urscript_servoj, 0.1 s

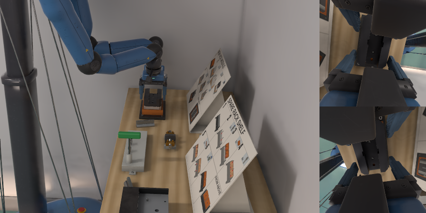R joints -40 19 76 6 -90 -50, 442 124 950, 0 14 -99, 100 1 0, 94. L joints 11 2 96 22 -101 -97, 442 204 944, 0 -37 -93, -100 -1 0, 94. Torso joints 845. Base. Camera 499 -1695 1700, -1 92 -40, 100 3 4
servoj([-0.7042, 0.3391, 1.3219, 0.1098, -1.5691, -0.8685]) # right
rq_move(0) # right
servoj([0.1925, 0.0312, 1.6674, 0.3792, -1.7577, -1.6968]) # left
rq_move(0) # left
set_torso([0.845])
set_base([0.000, 0.000, 0.0000])

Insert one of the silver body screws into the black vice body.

servoj([-0.7004, 0.3295, 1.4082, 0.1091, -1.6452, -0.8466]) # right
servoj([0.1931, 0.0300, 1.7568, 0.3871, -1.8376, -1.6549]) # left
set_base([0.000, 0.000, -0.0002])
